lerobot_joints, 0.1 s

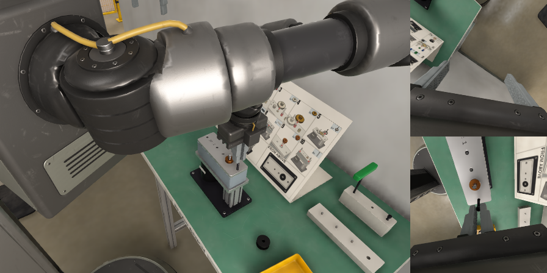R joints 98 41 -120 137 -68 -13 -65, 360 -276 1035, 0 0 -100, 91 -41 0, 8. L joints 117 18 -110 81 -84 27 150, 582 188 1256, 0 0 -100, 0 100 0, 110. Torso joints 896. Base. Camera -92 -473 1554, 61 41 -68, 55 -83 0
{"right_j1.pos": 98.3, "right_j2.pos": 41.5, "right_j3.pos": -120.2, "right_j4.pos": 136.8, "right_j5.pos": -68.1, "right_j6.pos": -13.3, "right_j7.pos": -64.8, "right_grip.pos": 8, "left_j1.pos": 117.4, "left_j2.pos": 18.2, "left_j3.pos": -109.8, "left_j4.pos": 81.2, "left_j5.pos": -83.7, "left_j6.pos": 27.2, "left_j7.pos": 149.9, "left_grip.pos": 100, "t1.pos": 896.5, "forward.pos": 0.0, "left.pos": 0.0, "turn_left.pos": 0.0}

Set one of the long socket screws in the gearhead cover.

{"right_j1.pos": 97.4, "right_j2.pos": 41.4, "right_j3.pos": -120.4, "right_j4.pos": 136.2, "right_j5.pos": -67.8, "right_j6.pos": -14.2, "right_j7.pos": -65.4, "right_grip.pos": 0, "left_j1.pos": 117.4, "left_j2.pos": 18.2, "left_j3.pos": -109.8, "left_j4.pos": 81.2, "left_j5.pos": -83.7, "left_j6.pos": 27.2, "left_j7.pos": 150.0, "left_grip.pos": 100, "t1.pos": 896.5, "forward.pos": 0.0, "left.pos": 0.0, "turn_left.pos": 0.0}
